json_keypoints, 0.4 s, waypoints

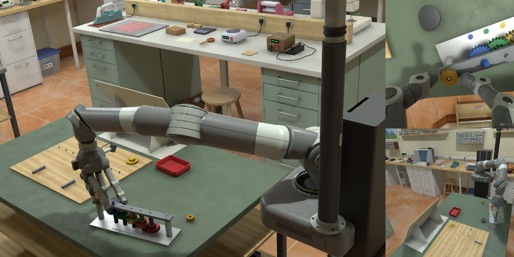R 697 336 112, 0 0 -100, -99 13 0, 35, tips 0 -30 176, 30 123 159, 0 28 178, -30 125 157. Base. Camera -591 1182 1042, 63 -65 -43, -74 -66 -8
{"arm": {"points": [696.8, 335.9, 231.5, 724.0, 332.4, 111.5, 669.6, 339.8, 111.5], "thumb": [0.0, -30.5, 175.8], "index": [30.3, 122.8, 158.7], "middle": [0.0, 27.7, 178.3], "ring": [-30.3, 124.7, 157.1]}, "base": [0.0, 0.0, 0.000]}

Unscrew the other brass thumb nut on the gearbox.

{"arm": {"points": [695.9, 336.2, 230.2, 718.2, 333.6, 110.2, 673.6, 339.1, 110.2], "thumb": [0.0, -25.2, 175.8], "index": [30.3, 125.3, 156.4], "middle": [0.0, 23.2, 178.3], "ring": [-30.3, 124.7, 157.3]}}
